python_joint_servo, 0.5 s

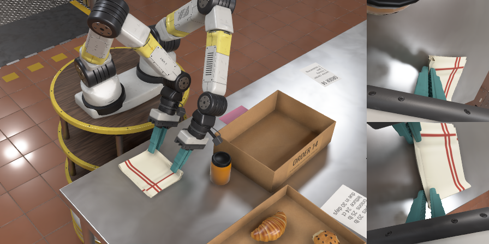R joints 8 28 38 139 -69 64 84, 423 -154 24, 14 -52 -84, -1 -85 53, 12. L joints -3 41 24 105 13 33 8, 544 -154 23, -7 -53 -85, 0 -85 53, 3. Camera 1465 -942 1281, -57 50 -65, 65 76 1
right.servo_j([0.135, 0.495, 0.664, 2.418, -1.200, 1.109, 1.472])
right.gripper.move(0.012)
left.servo_j([-0.047, 0.719, 0.416, 1.837, 0.235, 0.570, 0.147])
left.gripper.move(0.003)

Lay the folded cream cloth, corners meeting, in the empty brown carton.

right.servo_j([0.193, 0.382, 0.723, 2.418, -1.085, 1.056, 1.347])
right.gripper.move(0.037)
left.servo_j([-0.105, 0.648, 0.357, 1.834, 0.195, 0.630, 0.220])
left.gripper.move(0.036)
